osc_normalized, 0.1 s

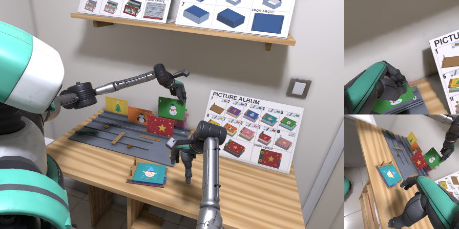R 482 19 168, -1 -2 -100, 6 100 -2, 86, tips 16 -4 124, 24 97 126, 6 97 125, -10 41 66, -21 39 60. L 702 426 206, 33 -15 -93, -67 -74 -11, 0, tips 15 -41 124, 23 -54 125, 6 -53 125, -10 -42 56, -22 -41 51. Base. Camera 147 -502 679, 42 78 -45, 89 -44 8

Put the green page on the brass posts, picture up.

[0.000, 0.000, 0.000, 0.000, 0.000, 0.000, -0.78, 0.000, 0.000, 0.000, 0.000, 0.000, 0.000, 0.000, 0.000, 0.000, 0.000, 0.000, 0.000, 0.000, 0.000, 0.000, -0.022, -0.032, 0.100, -0.041, 0.024, 0.003, 1.00, 0.000, 0.000, 0.000, 0.000, 0.000, 0.000, 0.000, 0.000, 0.000, 0.000, 0.000, 0.000, 0.000, 0.000, 0.000, 0.000, 0.000, 0.000]
